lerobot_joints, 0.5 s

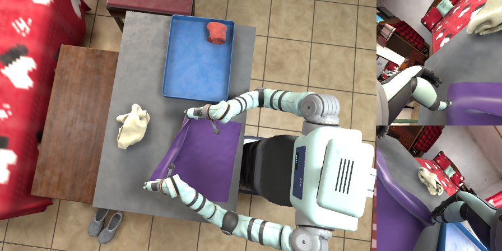R joints 34 20 -12 119 42 -112 65, 544 -185 897, 20 -1 -98, 98 -3 20, 0, tips 13 33 106, 19 42 106, 3 43 107. L joints 58 13 -17 72 32 -103 77, 666 138 853, 2 1 -100, -95 -31 -3, 40, tips 13 -13 104, 17 -66 105, 3 -66 106. Torso joints 210. Base. Camera 526 -7 2034, 2 -12 -99, -99 -13 0
{"right_j1.pos": 34.0, "right_j2.pos": 20.4, "right_j3.pos": -11.7, "right_j4.pos": 118.6, "right_j5.pos": 42.1, "right_j6.pos": -112.3, "right_j7.pos": 64.7, "right_grip.pos": 0, "right_thumb_x.pos": 12.7, "right_thumb_y.pos": 33.4, "right_thumb_z.pos": 106.1, "right_index_x.pos": 19.1, "right_index_y.pos": 42.2, "right_index_z.pos": 105.5, "right_middle_x.pos": 3.5, "right_middle_y.pos": 43.3, "right_middle_z.pos": 107.1, "left_j1.pos": 57.9, "left_j2.pos": 12.5, "left_j3.pos": -17.2, "left_j4.pos": 71.9, "left_j5.pos": 31.8, "left_j6.pos": -102.6, "left_j7.pos": 76.5, "left_grip.pos": 49, "left_thumb_x.pos": 12.9, "left_thumb_y.pos": -13.4, "left_thumb_z.pos": 104.4, "left_index_x.pos": 17.4, "left_index_y.pos": -65.8, "left_index_z.pos": 105.1, "left_middle_x.pos": 3.4, "left_middle_y.pos": -65.7, "left_middle_z.pos": 105.6, "t1.pos": 209.8, "forward.pos": 0.0, "left.pos": 0.0, "turn_left.pos": 0.0}

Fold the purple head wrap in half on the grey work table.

{"right_j1.pos": 34.0, "right_j2.pos": 20.4, "right_j3.pos": -11.6, "right_j4.pos": 118.7, "right_j5.pos": 42.2, "right_j6.pos": -112.3, "right_j7.pos": 64.7, "right_grip.pos": 1, "right_thumb_x.pos": 13.5, "right_thumb_y.pos": 51.0, "right_thumb_z.pos": 100.3, "right_index_x.pos": 17.1, "right_index_y.pos": 33.3, "right_index_z.pos": 101.8, "right_middle_x.pos": 4.1, "right_middle_y.pos": 36.8, "right_middle_z.pos": 103.7, "left_j1.pos": 59.9, "left_j2.pos": 11.6, "left_j3.pos": -19.7, "left_j4.pos": 61.7, "left_j5.pos": 28.3, "left_j6.pos": -93.4, "left_j7.pos": 76.6, "left_grip.pos": 49, "left_thumb_x.pos": 13.0, "left_thumb_y.pos": -13.2, "left_thumb_z.pos": 104.8, "left_index_x.pos": 17.7, "left_index_y.pos": -65.8, "left_index_z.pos": 105.9, "left_middle_x.pos": 3.4, "left_middle_y.pos": -65.4, "left_middle_z.pos": 105.3, "t1.pos": 209.7, "forward.pos": -0.1, "left.pos": 0.0, "turn_left.pos": 0.0}
